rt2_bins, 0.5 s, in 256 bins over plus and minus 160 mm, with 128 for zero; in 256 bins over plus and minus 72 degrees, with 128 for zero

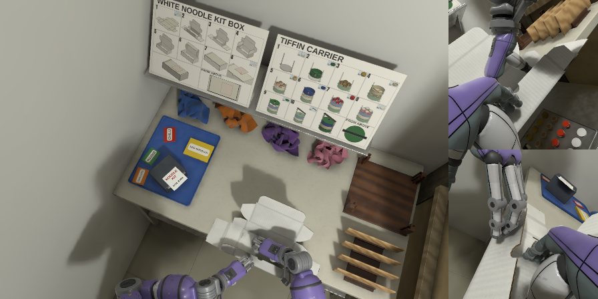R 515 0 813, 2 2 -100, 8 100 3, 96, tips 11 -13 122, 21 102 125, 1 109 123, -12 104 122. L 395 55 833, 18 -8 -98, -91 36 -20, 96, tips 15 13 123, 21 -107 123, 4 -108 124, -13 -106 121. Base. Camera 276 47 2332, 33 20 -92, 50 -86 -1

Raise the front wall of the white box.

0 128 128 128 128 128 128 99 128 123 128 128 129 127 129 126 128 128 128 128 132 143 154 126 131 128 0 128 128 128 128 128 128 128 128 128 128 126 128 128 128 128
